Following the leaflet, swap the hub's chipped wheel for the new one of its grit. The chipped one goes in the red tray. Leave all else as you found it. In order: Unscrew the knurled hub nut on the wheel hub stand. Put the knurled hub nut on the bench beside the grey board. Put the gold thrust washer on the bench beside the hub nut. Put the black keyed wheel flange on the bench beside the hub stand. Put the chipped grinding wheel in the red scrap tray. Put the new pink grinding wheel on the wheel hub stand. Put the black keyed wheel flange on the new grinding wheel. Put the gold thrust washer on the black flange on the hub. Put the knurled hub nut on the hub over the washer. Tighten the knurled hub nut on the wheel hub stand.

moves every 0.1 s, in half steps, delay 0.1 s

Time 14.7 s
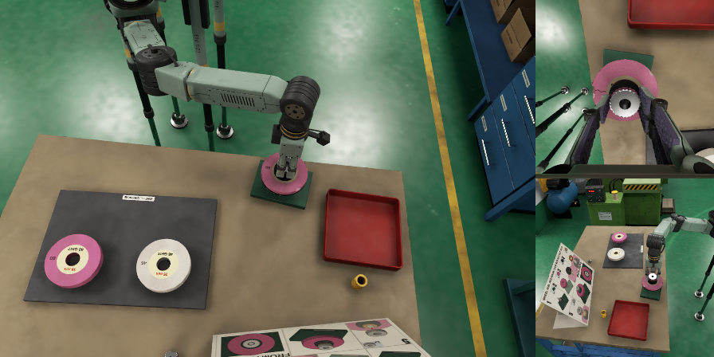C561 R531712377500600500505500400044e452675414

R500498500500406500500
R500498500500406500500
R500498500500408500500
R500498500500408500500
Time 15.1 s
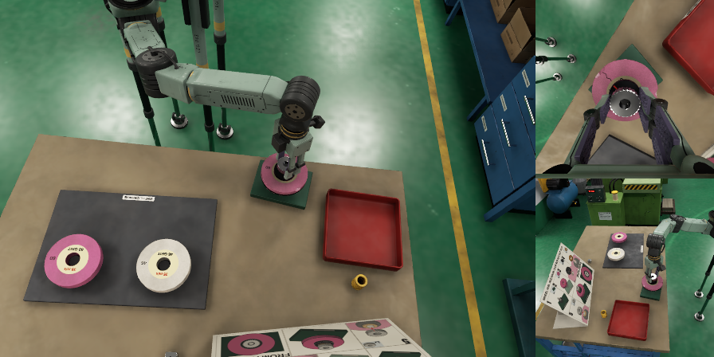C561 R530712377500600500566500425044e452676414

R501498502500408500500
R501498502500406500500
R501498502500408500500
R501498502500408500500
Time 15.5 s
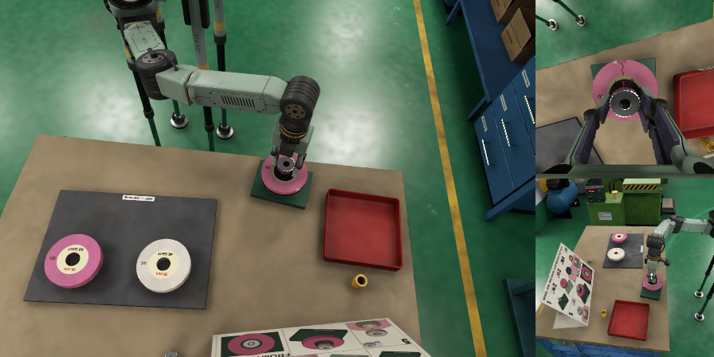C561 R530712377500600500599500483044e452677414

R501498502500408500500
R501498502500406500500
R501498502500408500500
R501498502500410500500
